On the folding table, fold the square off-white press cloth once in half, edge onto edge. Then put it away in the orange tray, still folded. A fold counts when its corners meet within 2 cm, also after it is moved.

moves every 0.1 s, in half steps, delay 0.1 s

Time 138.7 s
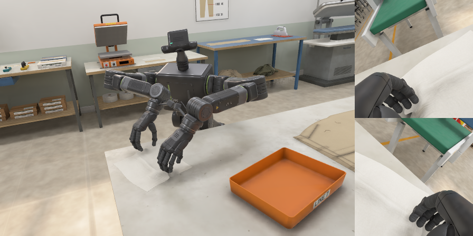C523 R461627485505599489419497441047t515516625i521577625m504578625r488578621l472580609e420576560 L486628451492599509580502559047t515484625i521422625m504422626r487422621l472420609e574580507

R478486487 L478486487
R476494487 L474494486
R476498487 L478498487
R485500493 L487498495
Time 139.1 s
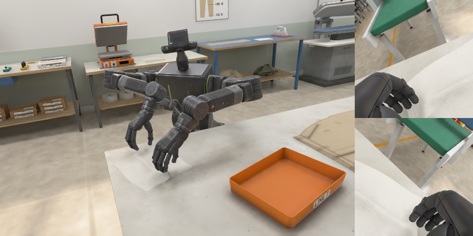C523 R456626482505599489419498441047t515516625i521577625m504578625r488578621l472580609e419575560 L482626447492599509580501559047t515484625i521422625m504422626r487422621l472420609e567580505

hold
hold
hold
R498508502 L502508502500500502500t500497500i500502501m500504500r500503500l500503500e500500500
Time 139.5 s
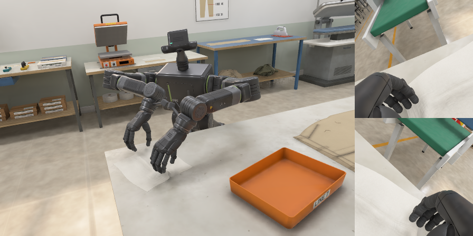C523 R456626482505599489419498441047t515516625i521577625m504578625r488578621l472580609e419575560 L481626447492599509580502559047t515484625i521422625m504422626r487422621l472420609e566580505

R496520501498500502500 L502520502497500503500t501496499i500501500m500502499r500504500
R498524502 L502524502t501487498i500506500m500504499
R500522502 L499522504t500499500i500502500m500501500
R499518504 L499518504t500492499i500506500m500504500
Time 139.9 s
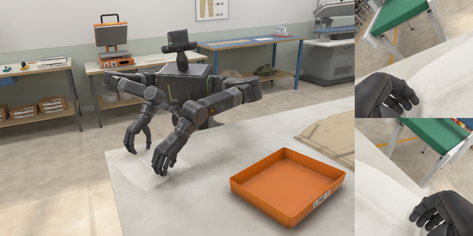C523 R456630481504599488419496441047t515516625i521577625m504578625r488578621l472580609e418577560 L482630447490599508580504559035t515476624i521426625m504426625r487425621l472423609e568580505

R499516504 L499516504t500505501i500499500m499500500
R500512502 L502512502i500499500
R500510502 L502510502m500498500
R500508502 L500508502
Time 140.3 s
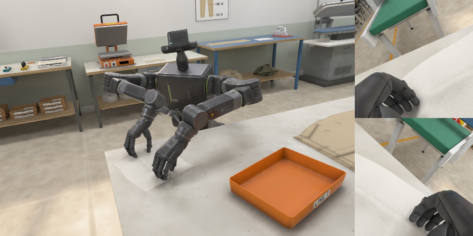C523 R456634481505599488419496441047t515516625i521577625m504578625r488578621l472580609e418579559 L482634447490599508580503559038t515479624i521426625m504426625r487425621l472423609e568582505

R499508504 L497506503
R499508504 L499510504
R498512502 L500512502t500501500
L500512502
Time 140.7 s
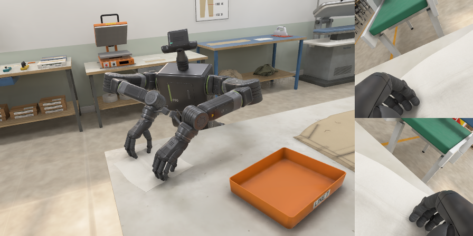C523 R456634482505599487419496441046t516516624i521577625m504578625r488578621l472580609e418580559 L482634447490599507580504559038t515479624i521426625m504426625r487425621l472423609e568583505

Lt500502500
Rt499500500
R500512502
Rt499502500i500498500m500498500r500498500l500497500 L500512502t500499501i500503500m500503500r500503500l500503500
R501512504t499505500i500496500m500495500r500495500l500495500 L501512504t500497501i500505500m500505500r500505500l500505500
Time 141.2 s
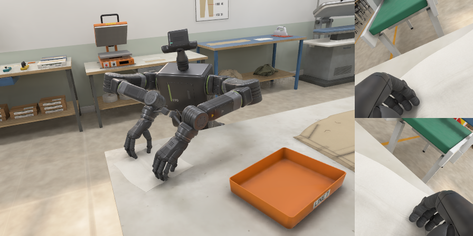C523 R455634481505599488419497441047t516516624i521577625m504577625r488578621l472580609e418580559 L482634447490599508580504559039t515480624i521426625m504426625r487425621l472423609e567583505

R503512505i500496500l500495500 L503512505i500505500l501505500
R505512505i500496500m500495500r500495500l500495500 L505512505t500496500i500505500m500505500r500505500l501505500
R505512505t499504500i500496500m500496500r500496500l500495500 L505512505t501496500i500505500m500505500r500505500l500505500
R505512507i500496500m500496500r500496500l500495500 L505512507t500496500i500505500m500505500r500505500l500505500
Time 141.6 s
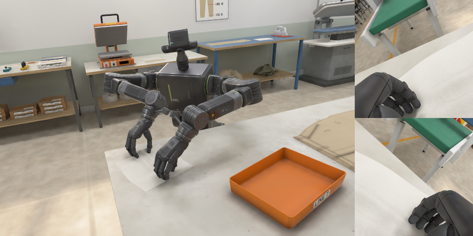C523 R456634482505599488419497441039t515519624i521573625m504573625r488573621l472575609e418580559 L482634447490599508580503559030t515476624i521432626m504431625r487431621l473429609e568583505

R505512507t500503500i500496500m500496500r500496500l500495500 L505512507i500506500m500505500r500505500l500505500
R505510507t500503500i500496500m500496500r500496500l500495500 L505512507t500497500i500506500m500505500r500505500l500505500
R505510507i500496501m500496501r500496500l500495500 L505512507500500502500t500497500i500506500m500505500r500505500l500505500
R505510507t499502501i500496500m500497501r500496500l500495500 L507512508t500497501i500506500m500505500r500505500l500505500
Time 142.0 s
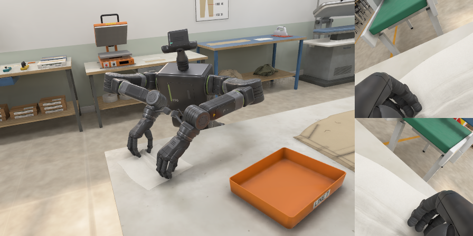C523 R457634483505599487419497441030t516523624i521568625m504568624r488568621l472568609e418580559 L483634448490599507580504559019t515472624i521439626m504437625r487437621l472435609e570583505

R507510508t499502501i500494500m500497501r500496500l500495500 L507512508t501497501i500506500m500505500r500505500l500505500
R507510508t499502501i500493500m500496501r500496500l501495500 L507512508t501497500i500507499m500505500r500505500l500505500
R507512508t499503501m500496501r500496500l501494500 L505512507t500496500i500507499m500505500r500505500l500506500
R507512508t499503500i500493499m500496500r500496500l500495500 L505512507t500497500i500506499m500505500r500505500l500506500
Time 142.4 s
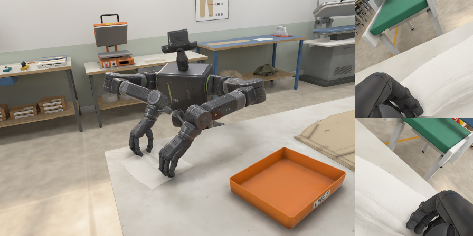C523 R458634484504599487419496441020t516528624i521563626m504564625r488563621l472562609e419579559 L484634449489599507580505560007t515467624i521446626m504443625r487444622l472442609e572583505

R507512508502500502500t499504500i500493499m500496500r500496500l500495500 L507512508t500497500i500505499m500504500r500505500l500506500
R507512508t499504500i500494499m500496500r500496500l500495500 Lt500496500i499503499m500505500r500505500l501506500
R507510508i500495500r500496500l500495500 Lt500495500i499501500m500505500r500505500
Rt499503500i500495500m500496500r500496500l500494500 L503512505500500498500t500498500m500505500
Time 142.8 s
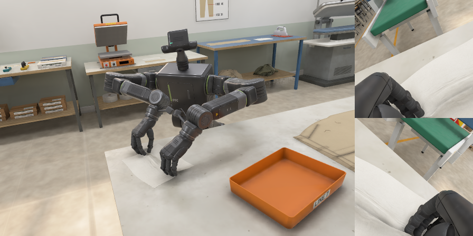C523 R459634484503599487419495441008t516534624i521555625m504559625r488557621l472554609e420579559 L485634450488599507580505559002t515465625i521448626m504448626r487450622l472450610e573583506

R505512505t499504500i500494499m500501500r500495500 Lt501492498i499505498m500502499
Ri500493499r500495500 L503514503t502480493i499512495m500505497
Rt499505499i499494498m500499500r500496500l501501500 Lt503470488i498517493m501508496
Rt500516494i498487495m500494498r500497500 Lt504469486i498519492m501509496
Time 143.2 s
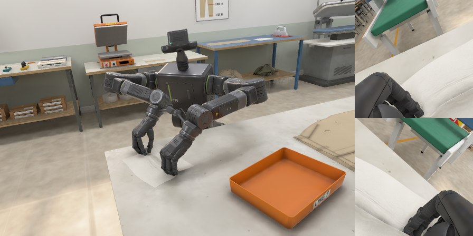C523 R460634485503599487419495441008t516535625i522555627m504560625r488552622l472549609e420579559 L485634450488599506580506559000t515464625i521448626m504449625r487453622l473452609e574583506

Rt502526489i498481492m500491497l500501500
Rt502529487i498480492m500490497 Lt503468485m500510495
Li496518492
Ri493484492m500493497r500499500
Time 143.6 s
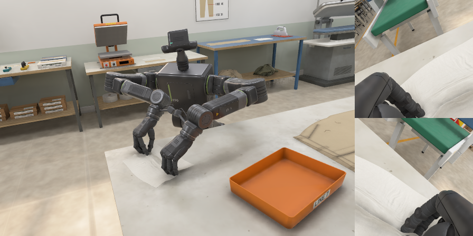C523 R460634485504599487419495441000t517539623i527552626m504557624r487550622l472551609e420579559 L485634450488599506580506560000t515463625i522450626m505449626r487453622l473452609e574583506

Ri497481492r500498500l500499500 L502514502
Ri499480491m501493497 Lt504468485
hold
Rt504524489
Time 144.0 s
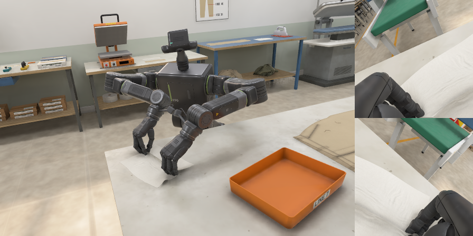C523 R460634485503599487419495441000t515541622i520554626m504556624r488548622l472550609e420579559 L485634450488599506580506559000t515463625i522450626m504449626r487453622l473452609e573583506

R500510502
R500508502t503523490i498481492r500501500l500501500
R500496502500500500500t501512495i499491496m500500499r499508501l499506501
R500484502t500492501i500508499m500511501r499520502l498516501
R500474500t499479502i499517500m500512501r499522501l499524500
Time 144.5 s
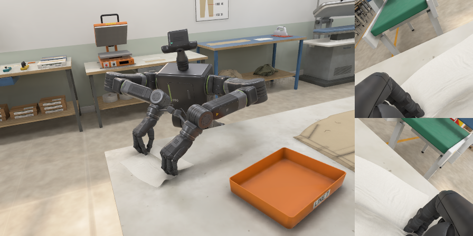C523 R460634485503599487419495441000t516542622i522555627m504557624r487552622l472553610e420579559 L485634450488599507580506559000t515463625i522450626m504449626r487453622l473452609e573583506

R500470502t499476502i499520499m500514501r501520500l501519499
R498476502t499484501i500514499m500510500r501510498
R494482499500500498500t500494500l502504499
R493490496t500499500i500501500
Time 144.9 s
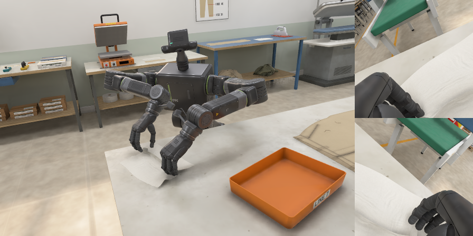C523 R460629485503599487419495441039t515520624i521574625m504573625r487575622l472575609e420576559 L485634450488599507580506559000t515463625i522450626m504449626r487453622l473452609e574583506

R493494496502500498500l500501500
R491498496502500498500
R489498494
R489502494500500498500
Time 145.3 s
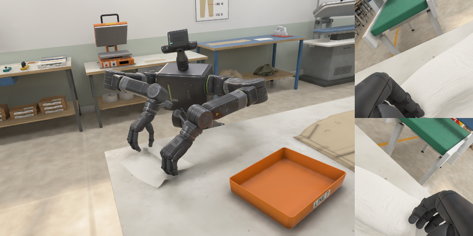C523 R458628484505599489419497441040t515519624i521574625m504574625r487575621l472576609e419576560 L485634450488599507580506559000t515463625i522450626m504449626r487453622l473452609e574583506

R491504496501500496500
R492504498
R494502499
R498502500
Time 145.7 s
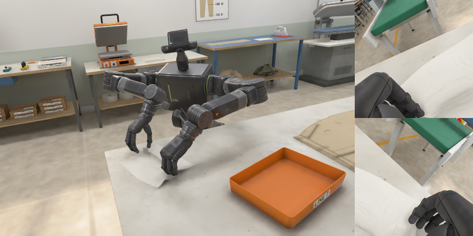C523 R457628483506599489419499441040t515519624i521574625m504574625r487575621l472576609e418577560 L485634450488599507580506560000t515463625i522450626m504449626r487453622l473452609e574583506

hold
hold
R500500502500498500500
R504500501500492502500
R506502499500484502500
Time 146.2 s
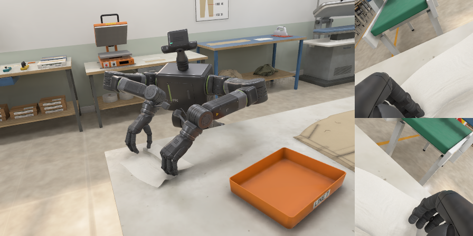C523 R457629483506599489420498440040t515519624i521574625m504574625r487575621l472576609e418577560 L485634450488599507580506560000t515463625i522450626m504449626r487453622l473452609e574583506

R508506500500484502500
R504512499500490500500
R502514500
R500514502500498500500
